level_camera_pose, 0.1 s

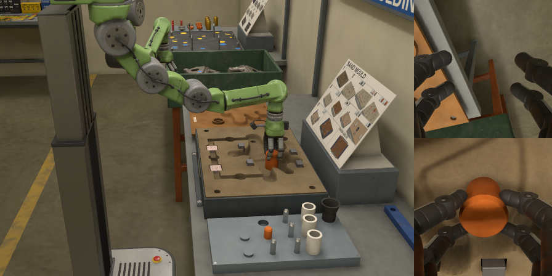R 249 802 1522, 1 100 1, -8 0 100, 30, tips 19 -22 146, 18 24 146, -18 23 146, -18 -22 146. L -210 696 2104, 0 100 0, -97 0 25, 63, tips 18 39 147, 18 -39 147, -18 -39 147, -18 39 147. Base. Camera 891, 0 43 90, 100 0 0
R562700631501600501492500600030t500500500i500500500m500500500r500500500 L447674776500600500403500525063t500500500i500500500m500500500r500500500 B500500500

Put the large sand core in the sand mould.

R562701631501600501492499600030i500501500m500501500r500499500 Lt500499500
